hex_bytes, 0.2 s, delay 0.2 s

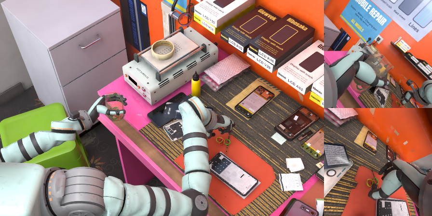R 119 1226 890, 0 100 0, 95 0 32, 19, tips 14 17 90, 14 62 92, 5 37 62. L -187 1119 940, 100 -2 -7, -7 -3 -100, 29, tips 13 -11 106, 18 -56 104, 4 -50 105. Camera 1262, -4 77 64, 100 6 0

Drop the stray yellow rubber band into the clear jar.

7F9807901800800800C1D800800800800800800800800800800800800800800800D1C800800800800800800800800800
